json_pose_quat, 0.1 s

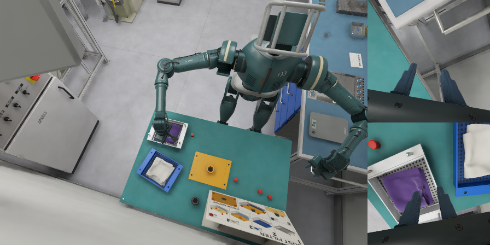R 482 -446 131, -1 0 -100, 99 -15 -1, 30. L 447 366 115, 0 -1 -100, 64 77 -1, 44. Base. Camera 817 -179 1251, -37 -16 -91, -28 96 -5
{"right": {"position": [0.482, -0.446, 0.131], "rotation": [0.003, -0.757, -0.653, 0.001], "gripper": 0.030}, "left": {"position": [0.447, 0.366, 0.115], "rotation": [0.001, -0.341, -0.940, 0.004], "gripper": 0.044}, "base": [0.000, 0.000, 0.000]}

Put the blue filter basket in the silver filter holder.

{"right": {"position": [0.537, -0.431, 0.126], "rotation": [0.000, -0.782, -0.623, -0.003]}, "left": {"rotation": [0.001, -0.341, -0.940, 0.005]}}
